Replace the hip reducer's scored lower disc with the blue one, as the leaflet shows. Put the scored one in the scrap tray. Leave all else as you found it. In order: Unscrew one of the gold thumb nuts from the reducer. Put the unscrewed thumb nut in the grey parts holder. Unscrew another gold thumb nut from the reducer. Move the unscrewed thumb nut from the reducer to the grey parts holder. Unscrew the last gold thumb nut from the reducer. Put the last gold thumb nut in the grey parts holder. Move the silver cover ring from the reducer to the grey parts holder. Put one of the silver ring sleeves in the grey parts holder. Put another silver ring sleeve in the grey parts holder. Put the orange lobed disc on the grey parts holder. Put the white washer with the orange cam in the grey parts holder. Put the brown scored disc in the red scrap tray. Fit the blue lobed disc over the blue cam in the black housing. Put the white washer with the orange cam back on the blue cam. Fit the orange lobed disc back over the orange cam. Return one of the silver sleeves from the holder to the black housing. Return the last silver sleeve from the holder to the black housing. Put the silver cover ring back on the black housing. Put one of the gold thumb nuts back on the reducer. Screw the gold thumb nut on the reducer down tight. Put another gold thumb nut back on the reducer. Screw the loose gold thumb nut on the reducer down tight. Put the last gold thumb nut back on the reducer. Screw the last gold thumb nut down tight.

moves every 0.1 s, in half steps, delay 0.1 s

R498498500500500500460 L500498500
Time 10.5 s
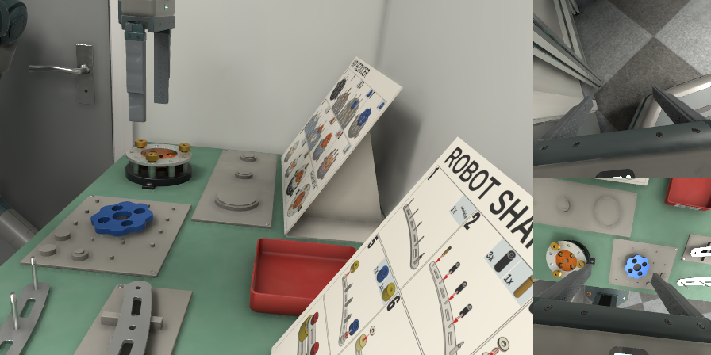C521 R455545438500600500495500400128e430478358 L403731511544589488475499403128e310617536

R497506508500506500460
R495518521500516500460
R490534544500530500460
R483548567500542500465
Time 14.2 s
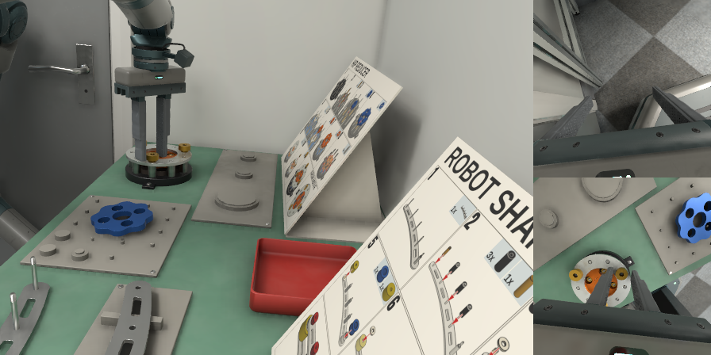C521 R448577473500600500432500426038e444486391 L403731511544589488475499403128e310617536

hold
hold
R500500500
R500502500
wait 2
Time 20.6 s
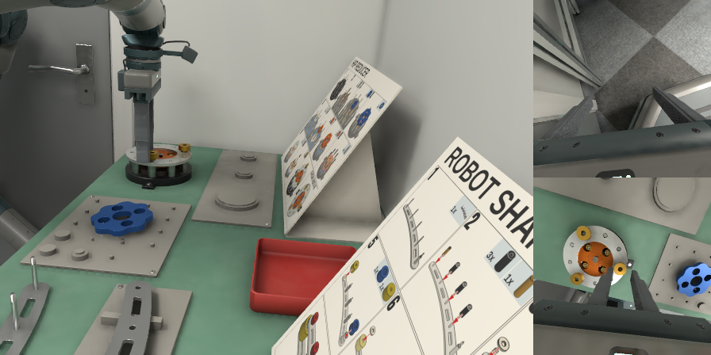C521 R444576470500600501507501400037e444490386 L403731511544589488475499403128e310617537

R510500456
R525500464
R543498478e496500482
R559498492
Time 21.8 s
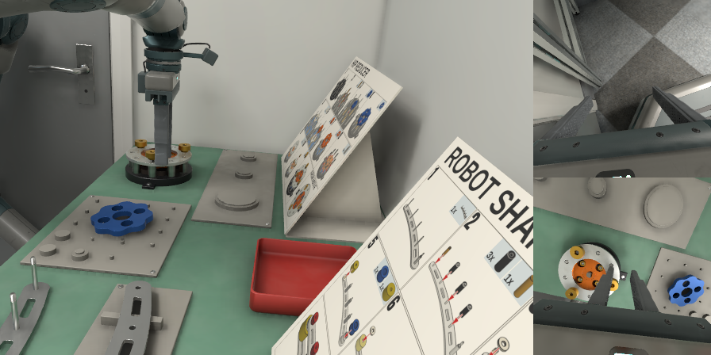C521 R454576471500600500506500400036e445491388 L404731511544589488475499403128e310617536

R465498511
R483498506
L500500500
hold
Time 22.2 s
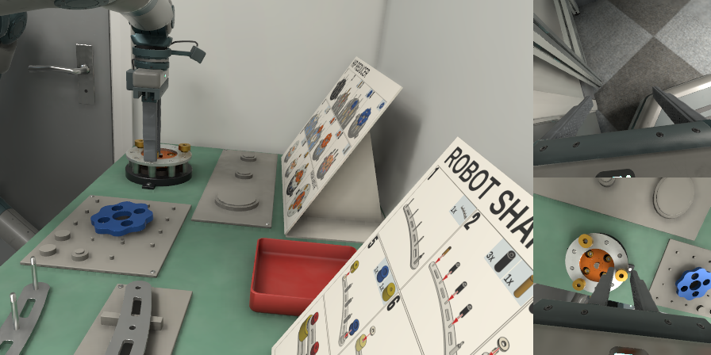C521 R448576473500600500507500400036e445491390 L403731511544589488475499403128e310617536

R496498501500500500464
hold
hold
R498498498
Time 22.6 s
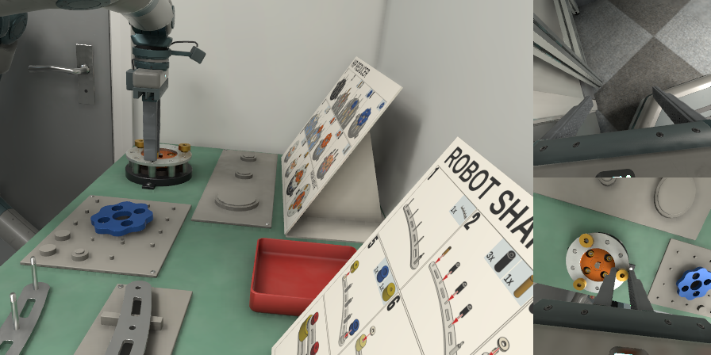C521 R448576473500600500507500400025e445491390 L403731511544589488475499403128e310617536

R498498498500498500500
R498498498500484500500
R498496498500470500500
R498494498500458500500
R498492498500454500500e500500500
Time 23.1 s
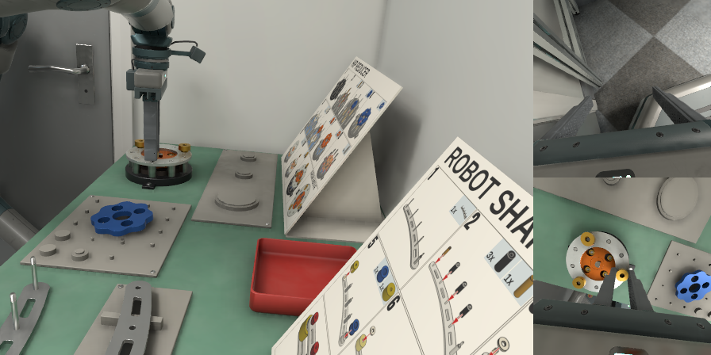C521 R448576473500600500517500401025e445491390 L403731511544589488475499403128e310617536

R498492498500466500500e500498500
hold
hold
R498498500
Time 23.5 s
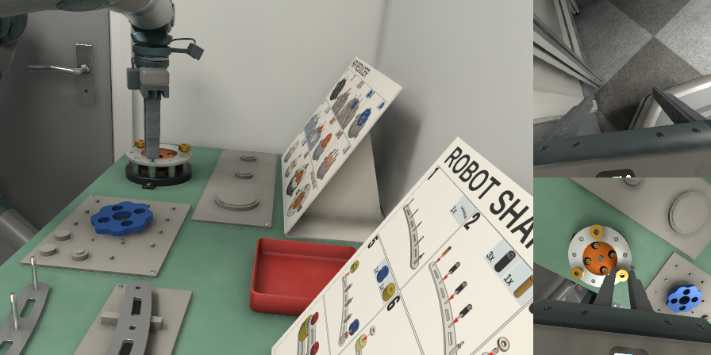C521 R448575473500600500534500406025e445491390 L403731511544589488475499403128e310617536

hold
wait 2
R498490500
R498482498
R498472498
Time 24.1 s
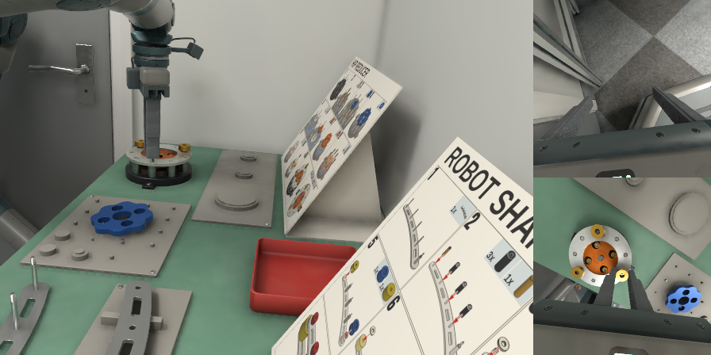C521 R448574473500600500534500406025e445491390 L403731511544589488475499403128e310617536

R500470498
R505470493500506500500
R514476486500512500500
R531484474500520500500
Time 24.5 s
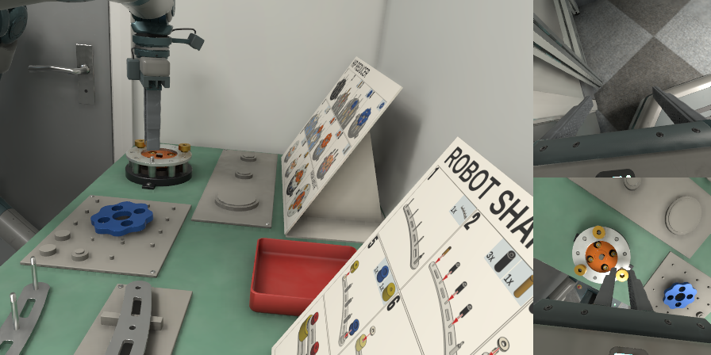C521 R449570472500600500532500405025e444488388 L403731511544589488475499403128e310617536

R547492459500526500500
R565500445500532500500
R576510435500536500500
R576524437500536498500e494518456
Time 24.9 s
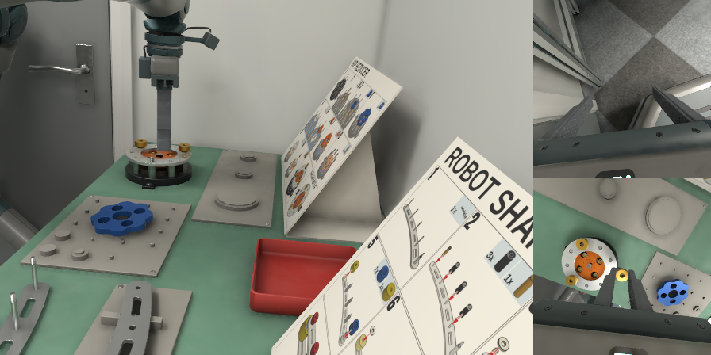C521 R459570465499600500516501401025e443489382 L403731511544589488475499403128e310617536

R567538444500534498500e498524468
R551550457500530498500e501528478
R536556469500524498500
R520560481
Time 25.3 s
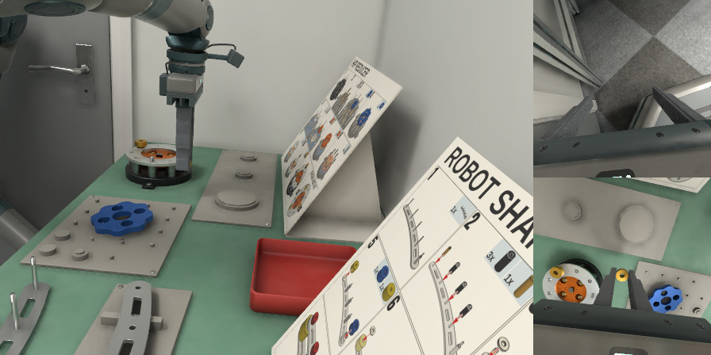C521 R468577457500600500498500400025e443494377 L403731511544589488475499403128e310617536

R509560491500508498500
R502556498
R498550500
R498534500500500500500
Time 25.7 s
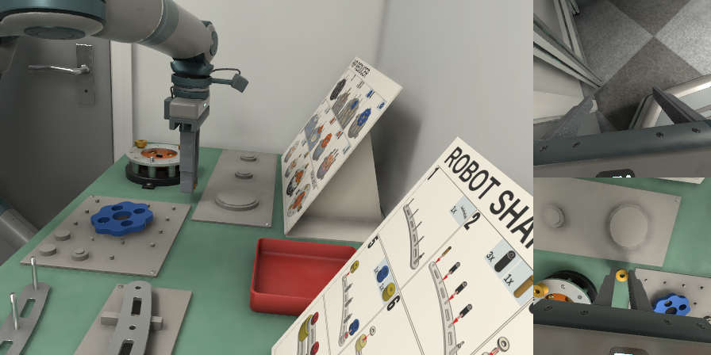C521 R470587456500600500495500400025e444499377 L403731511544589488475499403128e310617536

R498520500
hold
R498502500500500500513
R498500500
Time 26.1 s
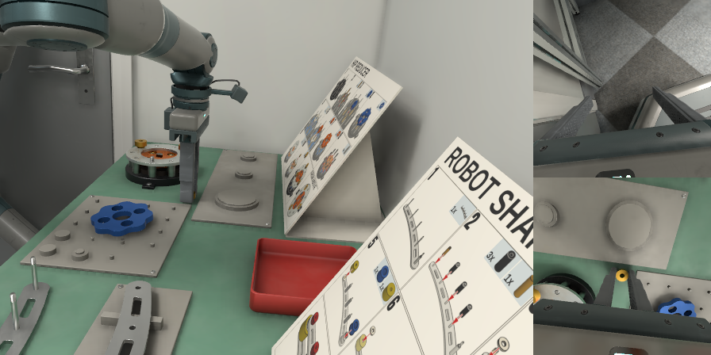C521 R470589456500600500495500400025e445501377 L403731511544589488475499403128e310617536

hold
hold
hold
hold
hold
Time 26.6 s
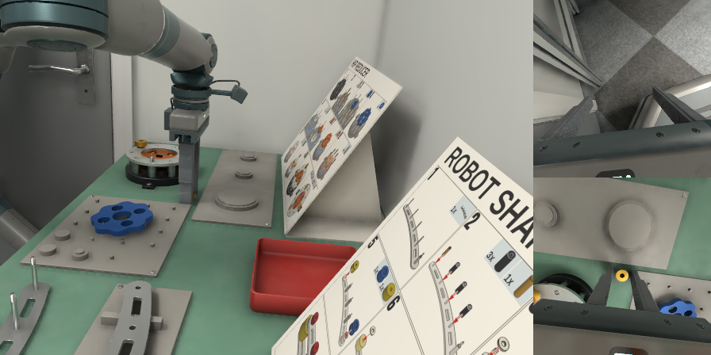C521 R470590456500600500495500400038e445501377 L403731511544589488475499403128e310617536

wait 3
R498484498
R498470498
R498452498
R496442503500502500500
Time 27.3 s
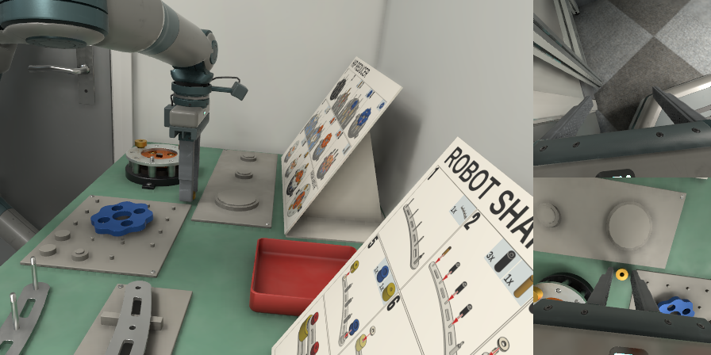C521 R470586455500600500495500400038e444499377 L403731511544589488475499403128e310617536

R496438515500510500500e496462513
R492436529500520500500e498456527
R486436556500534500500e503456552
R479442584500546500500e506456576
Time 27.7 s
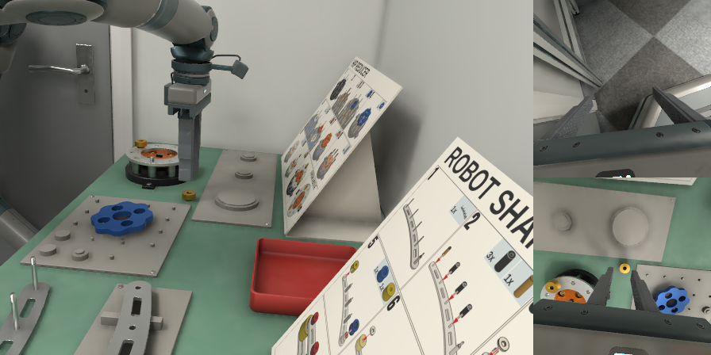C521 R469576459500600500486500401038e444493380 L403731511544589488475499403128e310617536

R471454615500558500500e511462606
R468466636500562500500e512470628
R467482638500564500500e508478628
R471492623500560500500e504486617
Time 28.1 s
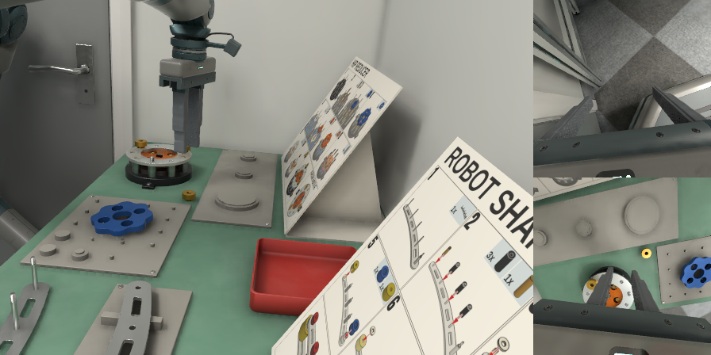C521 R464570479500600500454500411038e445487398 L403731511544589488475499403128e310617536

R476502592500550500500e500492591
R482510563502540500500
R489518536502526500500
R494522517
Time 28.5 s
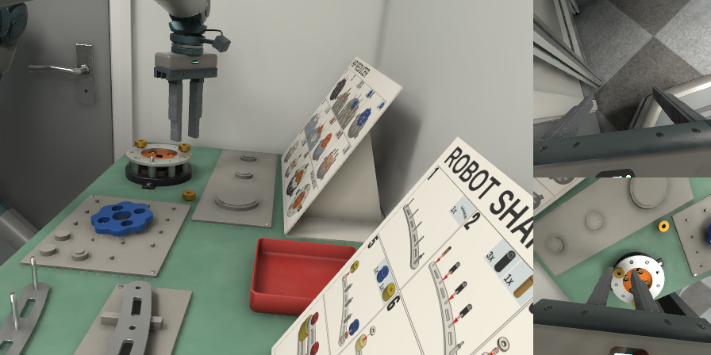C521 R461571492500600500433499425038e445486411 L403731511544589488475499403128e310617536

R497526505
R498526500
R498524498
R498520498
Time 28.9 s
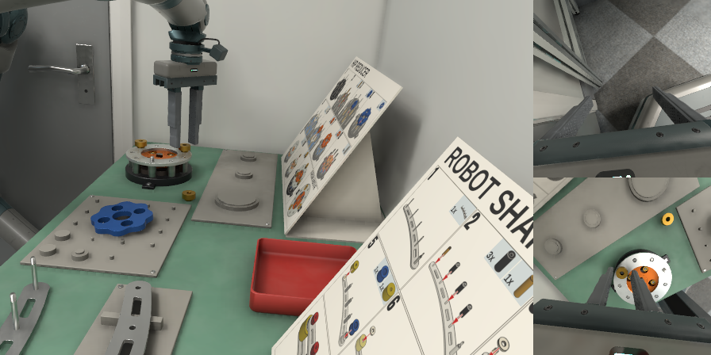C521 R461576493500600500432500427038e446488412 L403731511544589488475499403128e310617536

hold
hold
hold
hold
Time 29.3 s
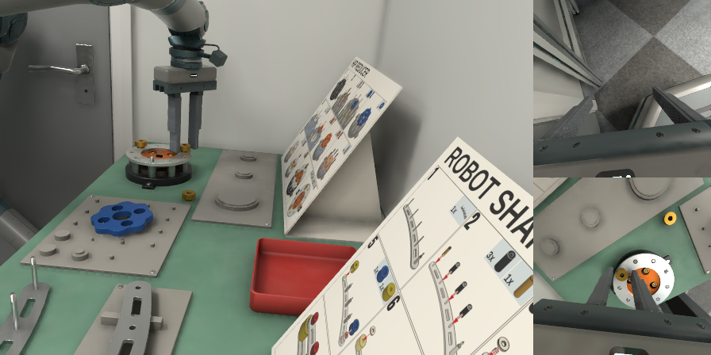C521 R461577493500600500432500427038e446489412 L403731511544589488475499403128e310617536

R498498498500500500462
hold
hold
hold
R497498496500492498500
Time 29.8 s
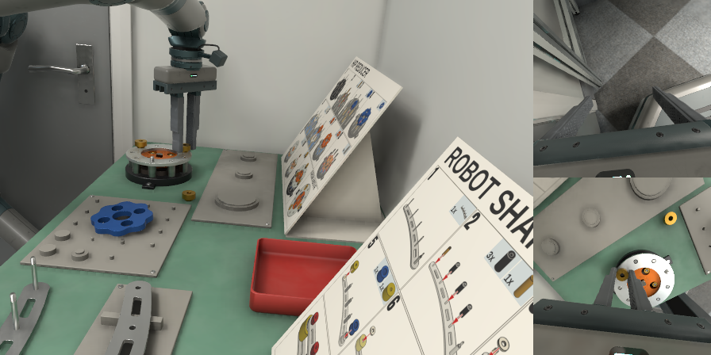C521 R461577493500600500432500427025e446489412 L403731511544589488475499403128e310617536

R498498498500454498500
R498498498500410500500
R498498498500376500500
R498498498500368500500e505524493
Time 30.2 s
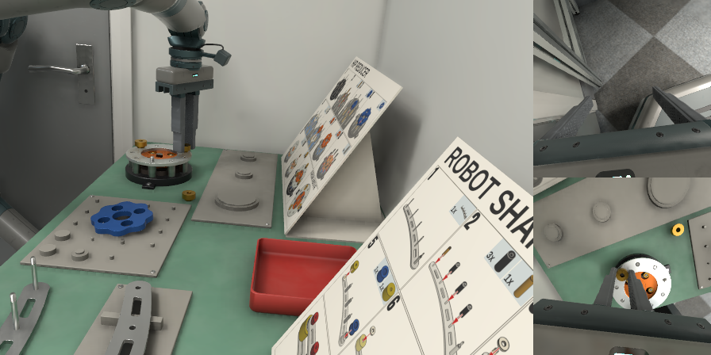C521 R461577493500600500464500407025e447492411 L403731511544589488475499403128e310617536

R498498498500402500500
R498498498500444500500
hold
hold
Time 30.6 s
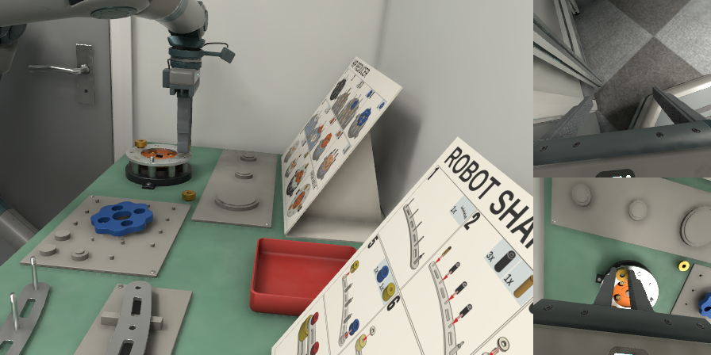C521 R461577493500600500506500400025e447494411 L403731511544589488475499403128e310618536

hold
hold
R498498498500500500511
hold
hold
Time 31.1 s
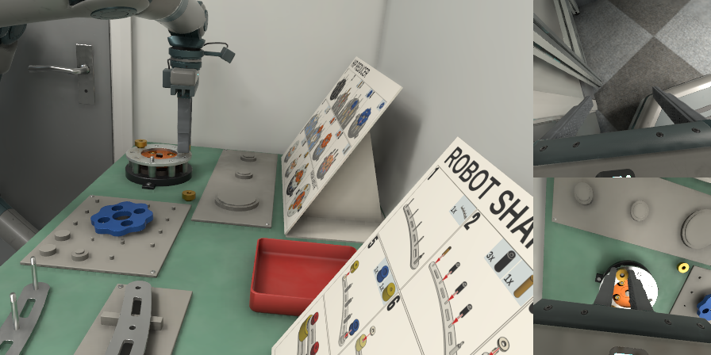C521 R461577493500600500507500400036e447494411 L403731511544589488475499403128e310618536

hold
R493498495
R482498486
R473498478
R468498470
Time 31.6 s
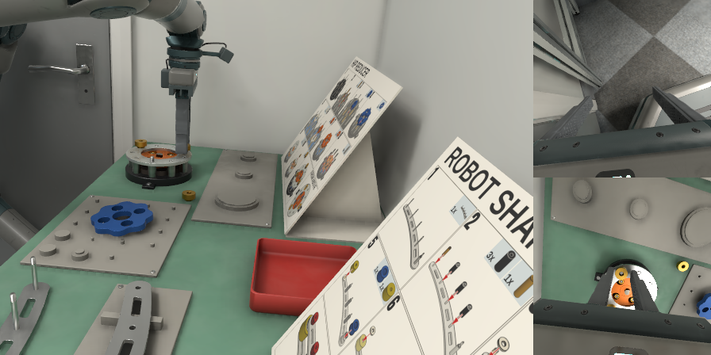C521 R459577492500600500507500400036e447493409 L403731511544589488475499403128e310618536

R473498465
R482498458
R500498456
R518498457
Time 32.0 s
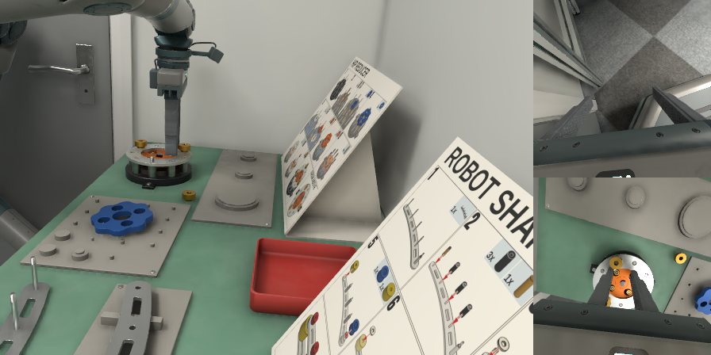C521 R456577487500600501508501400036e447493403 L403731511544589488475499403128e310618537

R536498469
R556498482
R565498501
R555498521
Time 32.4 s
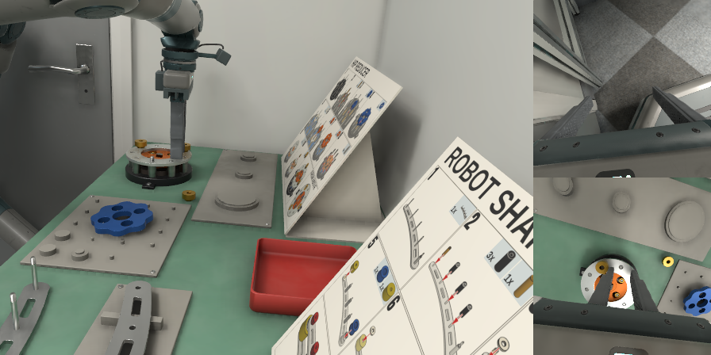C521 R463577483499600500507500400035e447494401 L403731511544589488475499403128e310618536

R534498530
R515498538
R496498543
R479498539
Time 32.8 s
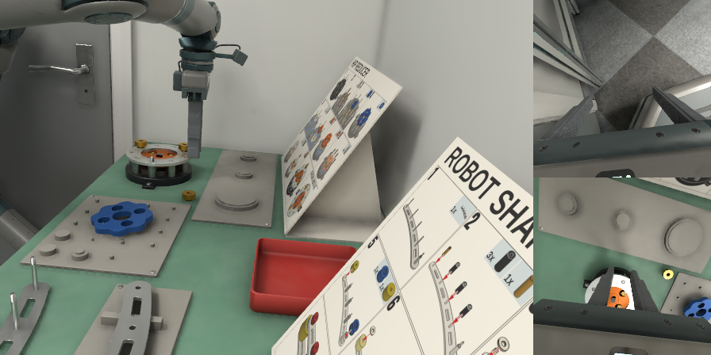C521 R468577487500600499507499400035e448495406 L404731511544589488475499403128e310618536

R460498530
R436498517
R425498496
R438498476
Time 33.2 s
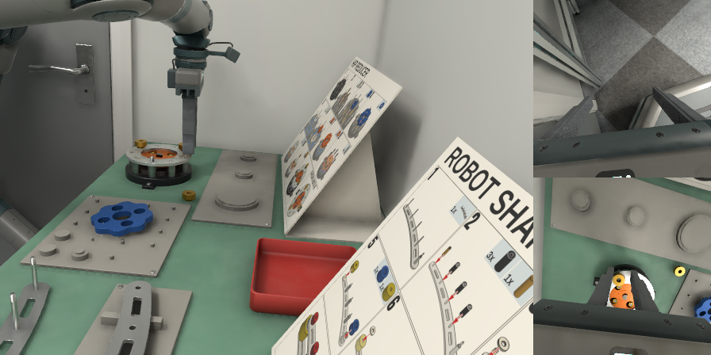C521 R461577492501600500507500400036e447494409 L403731511544589488475499403128e310617537

R463498467e498488470
R482498458
R502498455
R519500459
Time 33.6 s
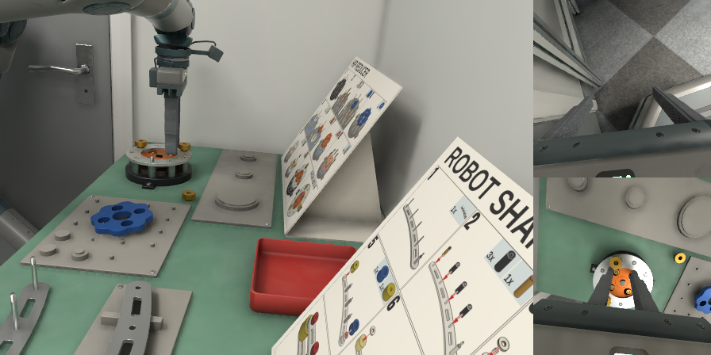C521 R456577487500600501508501400036e447492403 L403731511544589488475499403128e310617536

R536500471
R554500482
R564500499
R557500520
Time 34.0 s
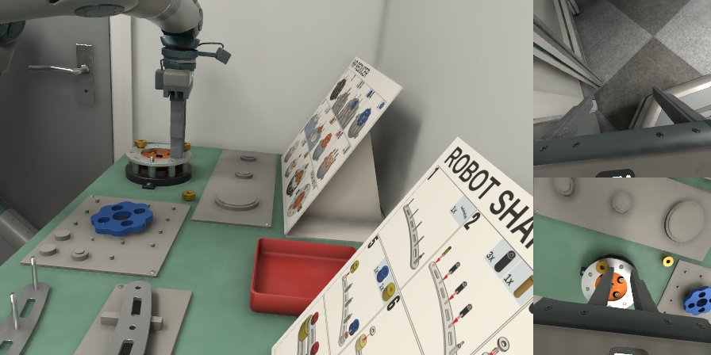C521 R463577483499600500507500400035e447494401 L403731511544589488475499403128e310617536

R537498531
R517498538
R496498541
R479498537
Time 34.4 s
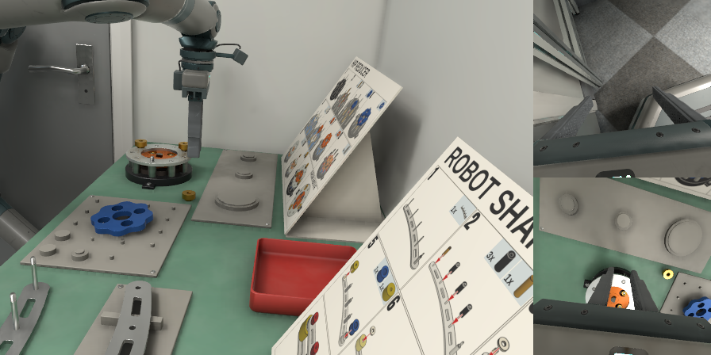C521 R468577487500600499507499400035e448495406 L404731511544589488475499403128e310617536

R460498530
R436498517
R425498498
R436498476
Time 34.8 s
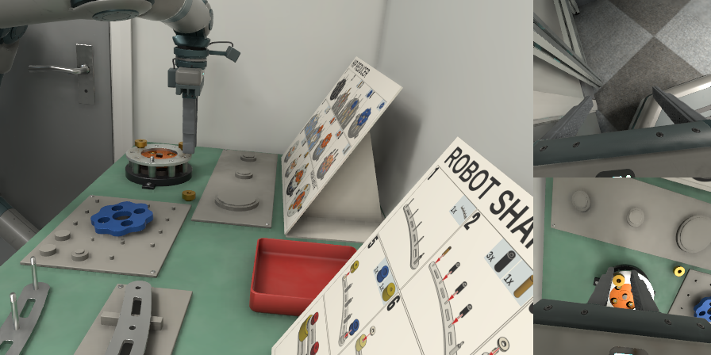C521 R461577492501600500507500400036e448494409 L403731511544589488475499403128e310617536

R461498467e498490468
R480498458e497490466
R502498455
R519498459
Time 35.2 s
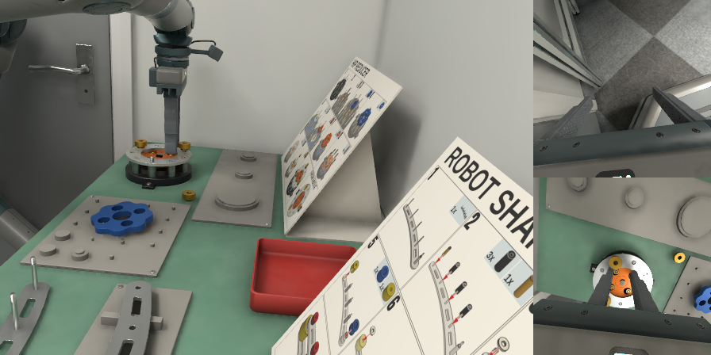C521 R456576486500600501507501400036e447492403 L403731511544589488475499403128e310617536

R534498471
R554498482
R565498501
R557498520
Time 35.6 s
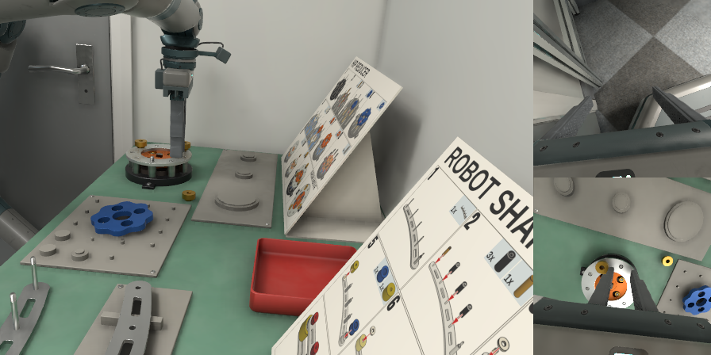C521 R463576482499600500507500400035e447494401 L403731511544589488475499403128e310617536

R537498531
R517498538
R496498541
R479498535
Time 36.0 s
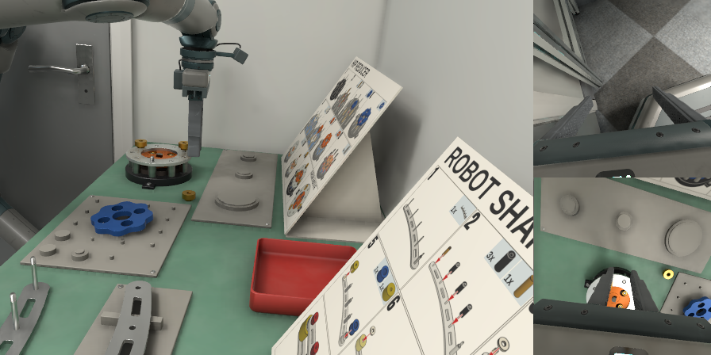C521 R468576488500600500507500400036e448495406 L403731511544589488475499403128e310617536

R466498531
R455498526
R458498514
R475496508
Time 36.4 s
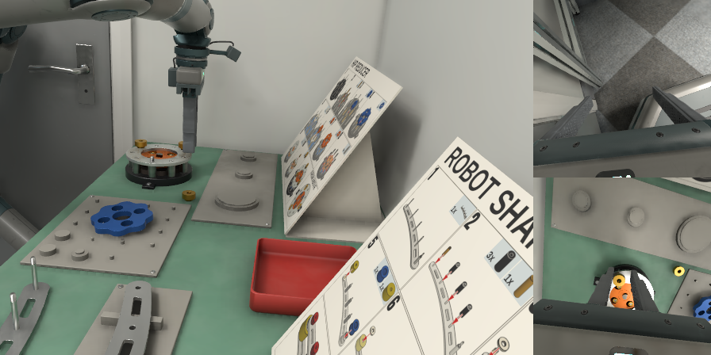C521 R462576492501600500507500400036e447494410 L403731511544589488475499403128e310617536

hold
hold
hold
R498498498500500500464
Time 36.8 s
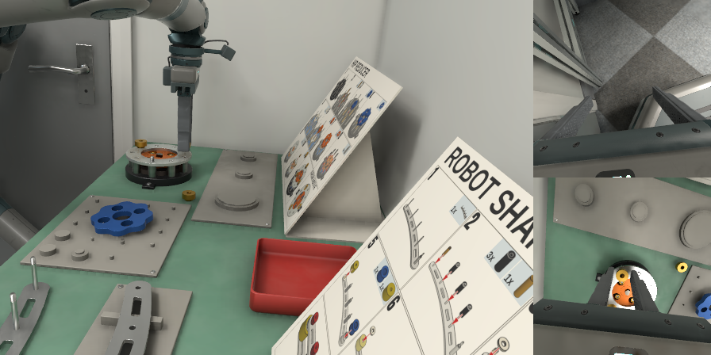C521 R461576493500600500507500400036e447494410 L403731511544589488475499403128e310617536

hold
hold
hold
R498498498500492500500
R498498498500476500500
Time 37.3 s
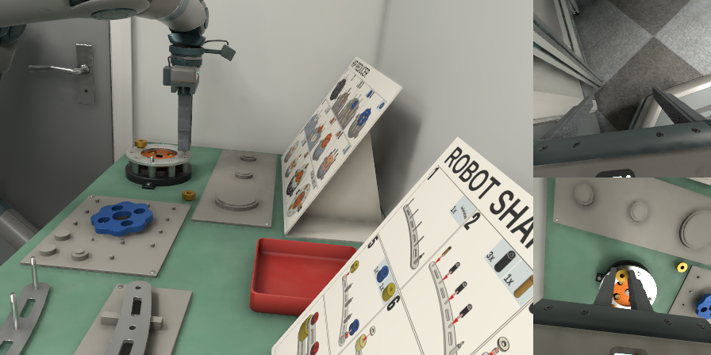C521 R461576493500600500508500400025e447494410 L403731511544589488475499403128e310617536

R498496498500462500500
R498492498500454500500e500502498
R498490498500460500500e499500496
R498492498500474500500e500500498
